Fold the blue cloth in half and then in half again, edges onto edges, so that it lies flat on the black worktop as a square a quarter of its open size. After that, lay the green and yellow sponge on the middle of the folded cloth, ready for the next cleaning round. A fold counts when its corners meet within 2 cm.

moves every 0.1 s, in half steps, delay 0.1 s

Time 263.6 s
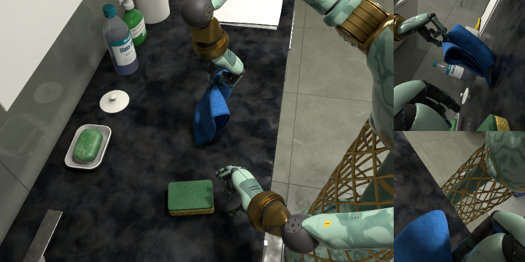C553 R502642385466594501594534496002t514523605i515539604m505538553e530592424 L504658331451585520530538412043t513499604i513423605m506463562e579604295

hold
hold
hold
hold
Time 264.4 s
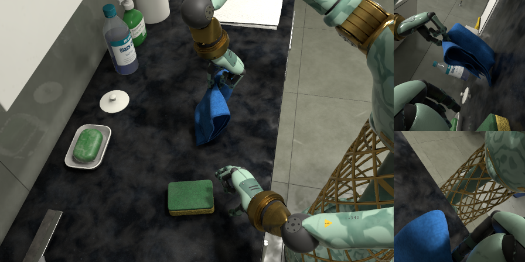C553 R502642385466594501594534496002t514523605i515539604m505538553e530593424 L504658330451585519530537412043t513499604i513423605m506463562e579604295

R505508499
R505514499
R502516501
R497516501
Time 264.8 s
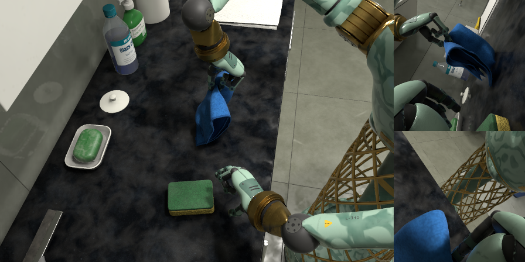C553 R502643385466594501594534496002t514523605i515539604m505538553e529593424 L504658330451585519530537412043t513499604i513423605m506463562e579604295

R493512500
R487506502
R486504501
R486504501
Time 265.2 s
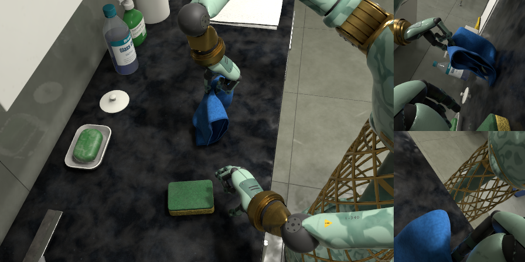C553 R500646385466594501594534496002t514523605i515539604m505538553e528594423 L504658330451585519530537412043t513499604i513423605m506463562e579604295

R486504501
R488504500
R496502500
hold
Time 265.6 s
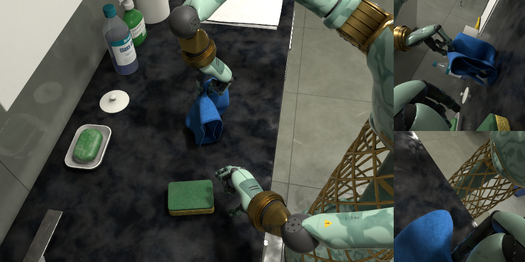C553 R496647385466594501594534496002t514523605i515539604m505538553e527595421 L504658330451585519530537412043t513499604i513423605m506463562e579604295

R504500500
hold
hold
hold
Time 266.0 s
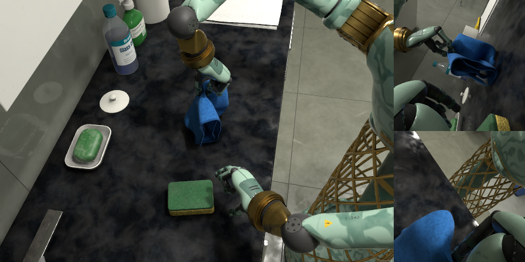C553 R496647385466594501594534496002t514523605i515539604m505538553e527595421 L504658330451585519530537412043t513499604i513423605m506463562e579604295

hold
hold
hold
R514490499
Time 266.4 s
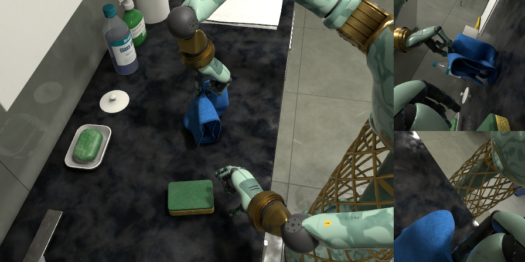C553 R496647385466594501594534496002t514523605i515539604m505538553e527595421 L504658330451585519530537412043t513499604i513423605m506463562e579604295

R523482500
R529482498
R533488499
R535498500
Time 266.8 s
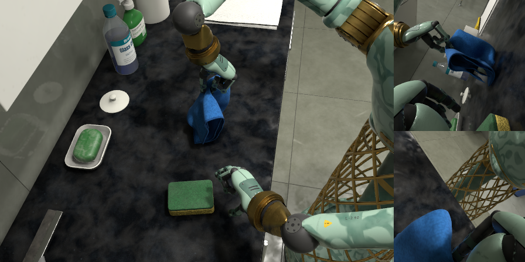C553 R499645385466594501594534496002t514523605i515539604m505538553e528593422 L504658330451585519530537412043t513499604i513423605m506463562e579604295

R535508500
R536512498
R536512498e498512508
R536512498
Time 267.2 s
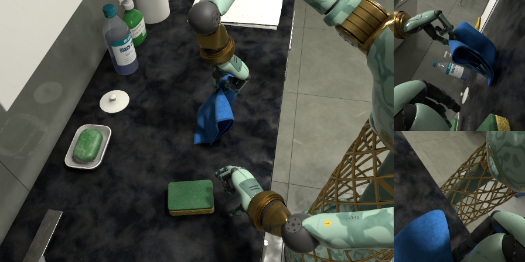C553 R506646385466594501594534496002t514523605i515539604m505538553e530593426 L504658330451585519530537412043t513499604i513423605m506463562e579604295

R536512498
R536510498
R531508499
R521506500
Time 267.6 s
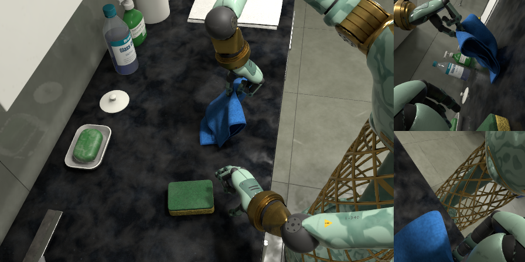C553 R513648385466594501594534496002t514523605i515539604m505538553e531595429 L504658330451585519530537412043t513499604i513423605m506463562e579604295

hold
hold
hold
hold
